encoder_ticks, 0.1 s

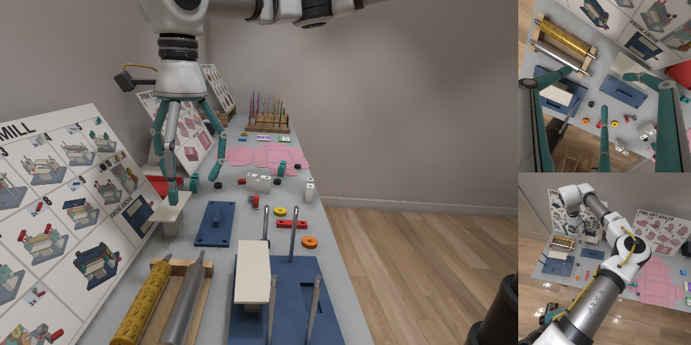R joints 75 53 -83 74 -96 82 -48, 591 -333 160, 0 2 -100, -37 -93 -2, 101, tips 0 -76 199, 41 23 199, -41 23 199. Torso joints 460. Base. Camera 633 127 364, -35 -86 -38, -93 35 5
2899,2651,1104,2886,951,2978,1502,101,0,-76,199,41,23,199,-41,23,199,460,0,0,2048

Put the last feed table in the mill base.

2884,2637,1107,2757,952,2954,1399,101,0,-76,200,42,23,200,-42,23,200,460,0,0,2048
